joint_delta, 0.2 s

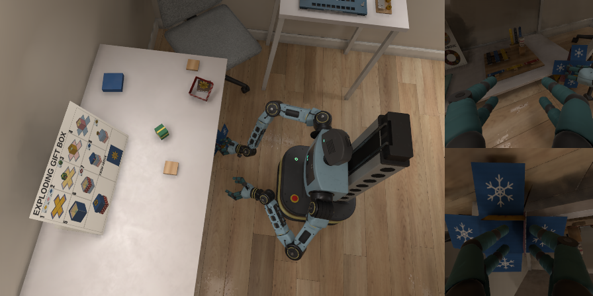R joints 74 25 -125 83 8 -68 42, 602 -197 134, 82 -28 -51, 36 93 8, 31, tips 19 -23 131, 19 24 131, -19 24 131, -19 -24 131. L joints 13 43 -37 133 6 -61 126, 502 115 311, 83 -27 -49, -36 -93 -9, 70, tips 18 43 131, 19 -43 131, -19 -43 131, -19 43 131. Torso joints 53. Base. Camera 540 605 2118, 2 -37 -93, -99 -12 2

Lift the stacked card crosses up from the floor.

R500500500500500500500492t500503500i500495500m500495500r500505500 L500500500500500500500501t500500500i500500500m500500500r500500501 B500500500
